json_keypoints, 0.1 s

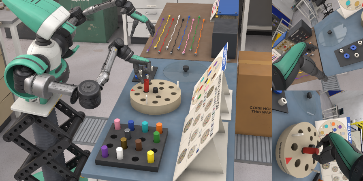R 519 65 109, 31 -41 -86, 82 58 2, 11, tips 15 28 124, 15 63 125, 7 45 63, -10 43 56, -22 42 51. L 429 444 182, 0 0 -100, -99 -13 0, 96, tips 15 12 123, 21 -106 124, 4 -106 125, -13 -107 122, -28 -104 102. Base. Camera 849 -1540 1039, -20 83 -52, 98 20 -5
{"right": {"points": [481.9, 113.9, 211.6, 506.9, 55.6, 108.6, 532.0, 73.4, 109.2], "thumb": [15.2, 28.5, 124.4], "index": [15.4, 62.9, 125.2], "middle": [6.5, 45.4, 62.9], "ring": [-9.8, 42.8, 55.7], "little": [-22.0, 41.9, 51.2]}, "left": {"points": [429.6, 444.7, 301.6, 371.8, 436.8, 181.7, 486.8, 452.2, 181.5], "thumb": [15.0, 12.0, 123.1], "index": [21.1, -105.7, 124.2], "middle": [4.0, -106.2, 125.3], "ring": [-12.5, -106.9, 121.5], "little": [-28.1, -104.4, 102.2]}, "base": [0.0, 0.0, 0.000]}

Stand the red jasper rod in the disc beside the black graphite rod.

{"right": {"points": [482.5, 113.7, 206.1, 511.4, 57.8, 103.4, 527.7, 69.3, 103.7], "thumb": [16.2, 40.9, 121.3], "index": [17.0, 51.8, 121.8], "middle": [6.5, 44.6, 63.4], "ring": [-9.9, 43.0, 55.3], "little": [-21.7, 41.7, 51.8]}, "left": {"points": [429.5, 444.7, 301.6, 371.8, 436.8, 181.7, 486.7, 452.2, 181.5]}, "base": [0.0, 0.1, 0.000]}
